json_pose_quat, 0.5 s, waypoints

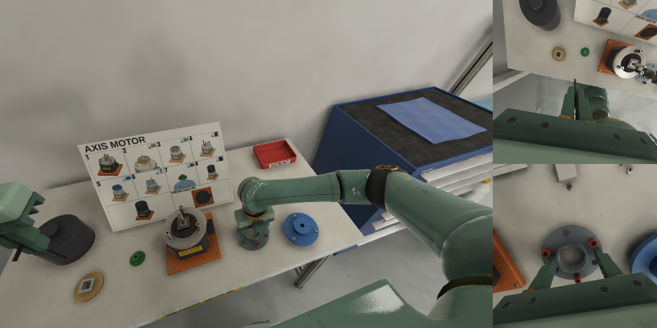R 382 -136 20, 0 -1 -100, 0 -100 1, 70. L 345 268 311, 1 0 -100, 0 -100 0, 4. Base. Camera 120 -25 628, 66 -21 -72, -31 -95 0
{"right": {"position": [0.382, -0.136, 0.020], "rotation": [0.007, 1.000, 0.000, 0.002], "gripper": 0.070}, "left": {"position": [0.345, 0.268, 0.311], "rotation": [0.000, 1.000, -0.001, 0.003], "gripper": 0.004}, "base": [0.000, 0.000, 0.000]}

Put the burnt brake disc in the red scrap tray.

{"right": {"position": [0.384, -0.121, 0.159], "rotation": [0.008, 1.000, 0.001, 0.003]}, "left": {"gripper": 0.000}}
